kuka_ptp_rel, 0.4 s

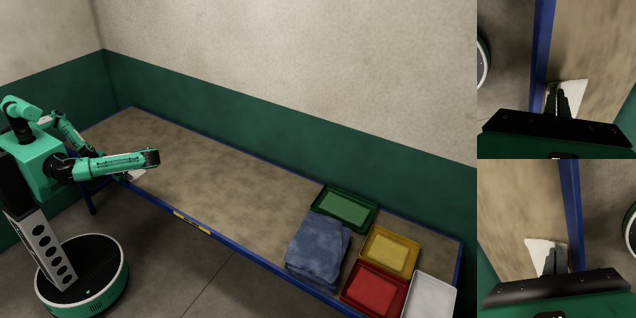R joints 87 37 -126 131 28 -74 24, 462 -152 25, 53 0 -85, -85 0 -53, 2. L joints 72 30 -109 127 29 -86 17, 459 79 25, 53 0 -85, 85 0 53, 4. Torso joints 644. Base. Camera -450 -1636 1470, 64 44 -63, 57 -82 0

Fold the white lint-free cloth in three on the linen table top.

R: PTP_REL {A1 -0.09, A2 -0.47, A3 0.08, A4 0.46, A5 0.05, A6 -1.13, A7 0.28}
R: GRIP(20.2)
L: PTP_REL {A1 0.07, A2 0.02, A3 0.11, A4 0.38, A5 0.22, A6 -0.33, A7 0.06}
L: GRIP(20.2)
